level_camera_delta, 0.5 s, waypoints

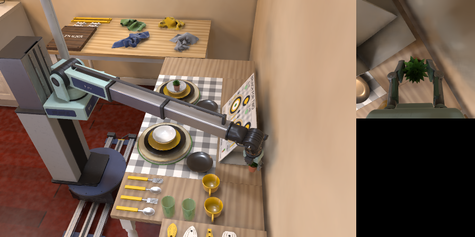R 300 1101 854, 16 96 21, 78 0 -63, 48. Camera 1181, -3 68 73, 100 4 0

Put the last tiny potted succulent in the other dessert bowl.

R353470516500500500490
